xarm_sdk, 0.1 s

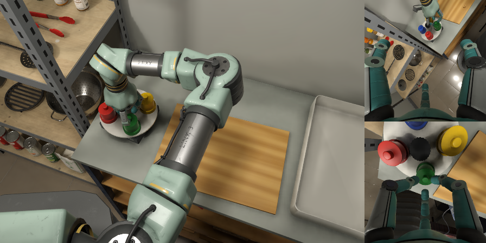R 495 -144 977, 2 0 -100, -44 -90 -1, 28, tips 0 -22 146, 20 11 146, -19 10 146. L 373 136 1263, 46 -51 -73, -80 -60 -8, 142, tips 0 82 147, 71 -41 147, -71 -41 147. Base. Camera -30 -308 1784, 52 0 -86, -5 -100 -3
right.set_servo_cartesian([494.7, -144.2, 977.3, -179.4, -1.0, -26.4])
right.set_gripper_position(168)
right.move_thumb(0.0, -22.2, 146.0)
right.move_index(19.6, 10.7, 146.0)
right.move_middle(-18.9, 10.5, 146.0)
left.set_servo_cartesian([373.3, 135.6, 1262.6, -173.7, -42.5, -57.2])
left.set_gripper_position(850)
left.move_thumb(0.0, 82.0, 146.6)
left.move_index(71.1, -41.0, 146.5)
left.move_middle(-71.1, -41.1, 146.5)
base.move(0.0, 0.0, 0.0)

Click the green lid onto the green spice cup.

right.set_servo_cartesian([491.4, -149.9, 1039.6, -175.4, -8.3, -26.7])
right.set_gripper_position(263)
right.move_thumb(0.0, -30.2, 145.9)
right.move_index(25.4, 14.4, 146.0)
right.move_middle(-26.3, 15.0, 146.0)
left.set_servo_cartesian([373.0, 135.6, 1262.6, -173.6, -42.6, -57.3])
base.move(0.1, 0.1, 0.0)
